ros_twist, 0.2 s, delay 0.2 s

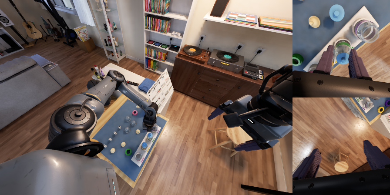R 461 47 1424, 0 0 -100, 0 100 0, 94. L 318 290 925, 0 0 -100, 92 -40 0, 36. Base. Camera 191 66 1737, 25 53 -81, 91 -42 0

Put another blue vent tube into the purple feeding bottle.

right_twist: {linear: {x: 0.000, y: 0.000, z: 0.000}, angular: {x: 0.00, y: 0.00, z: 0.00}}
right_gripper: {position: 0.094}
left_twist: {linear: {x: 0.004, y: 0.111, z: -0.079}, angular: {x: 0.00, y: 0.00, z: 0.00}}
left_gripper: {position: 0.036}
cmd_vel: {linear: {x: 0.000, y: 0.000}, angular: {z: 0.00}}
